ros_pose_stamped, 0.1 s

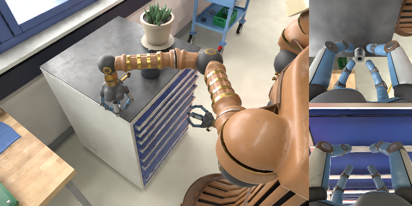R 539 -401 108, 99 2 -12, 7 70 71, 71, tips 0 -45 179, 45 0 179, 0 46 179, -46 0 179. L 719 121 588, 0 0 -100, -71 -71 0, 52, tips 0 36 179, 35 0 179, 0 -36 179, -36 0 179. Camera 129 574 1466, 40 -51 -77, -81 -59 -3
right_pose: {position: {x: 0.5387, y: -0.4008, z: 0.1077}, orientation: {x: 0.283, y: 0.692, z: 0.261, w: 0.611}}
right_gripper: {position: 0.0714}
right_thumb: {thumb_x: 0.0000, thumb_y: -0.0455, thumb_z: 0.1793}
right_index: {index_x: 0.0455, index_y: -0.0001, index_z: 0.1789}
right_middle: {middle_x: 0.0001, middle_y: 0.0456, middle_z: 0.1789}
right_ring: {ring_x: -0.0456, ring_y: -0.0001, ring_z: 0.1789}
left_pose: {position: {x: 0.7191, y: 0.1209, z: 0.5884}, orientation: {x: 0.924, y: -0.382, z: 0.000, w: 0.001}}
left_gripper: {position: 0.0516}
left_thumb: {thumb_x: 0.0000, thumb_y: 0.0357, thumb_z: 0.1792}
left_index: {index_x: 0.0352, index_y: 0.0000, index_z: 0.1788}
left_middle: {middle_x: 0.0000, middle_y: -0.0355, middle_z: 0.1788}
left_ring: {ring_x: -0.0355, ring_y: 0.0000, ring_z: 0.1788}

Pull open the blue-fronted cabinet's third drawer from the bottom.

right_pose: {position: {x: 0.5742, y: -0.4041, z: 0.0973}, orientation: {x: 0.288, y: 0.698, z: 0.253, w: 0.605}}
right_thumb: {thumb_x: 0.0000, thumb_y: -0.0451, thumb_z: 0.1793}
right_index: {index_x: 0.0450, index_y: -0.0001, index_z: 0.1789}
right_middle: {middle_x: 0.0001, middle_y: 0.0452, middle_z: 0.1789}
right_ring: {ring_x: -0.0452, ring_y: -0.0001, ring_z: 0.1789}
left_pose: {position: {x: 0.7187, y: 0.1206, z: 0.5853}, orientation: {x: 0.924, y: -0.382, z: 0.000, w: 0.001}}
left_gripper: {position: 0.0520}
left_thumb: {thumb_x: 0.0000, thumb_y: 0.0358, thumb_z: 0.1792}
left_index: {index_x: 0.0356, index_y: 0.0000, index_z: 0.1789}
left_middle: {middle_x: 0.0000, middle_y: -0.0359, middle_z: 0.1789}
left_ring: {ring_x: -0.0359, ring_y: 0.0000, ring_z: 0.1789}
